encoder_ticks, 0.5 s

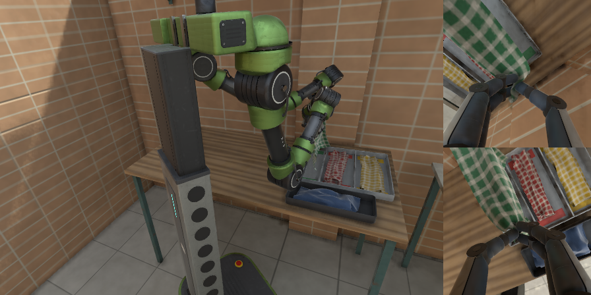R joints -17 14 120 45 -105 109, 518 0 248, 31 16 -94, 27 -96 -7, 0, tips 0 -6 142, 12 6 144, -12 6 144. L joints -13 47 68 -43 -110 -104, 710 152 250, 1 0 -100, 17 99 0, 0, tips 0 4 141, 12 -7 145, -12 -6 145. Torso joints 693. Base. Camera -303 -778 771, 36 81 -47, 89 -45 -8
1852,2211,3414,2561,849,3289,0,0,-6,142,12,6,144,-12,6,144,1903,2580,2821,1556,799,867,0,0,4,141,12,-7,145,-12,-6,145,693,0,0,2048

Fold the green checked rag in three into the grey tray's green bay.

1838,2187,3445,2565,844,3302,0,0,10,133,12,-7,138,-12,-6,138,1909,2530,2911,1547,751,956,0,0,-11,133,12,8,138,-12,8,137,693,0,0,2048
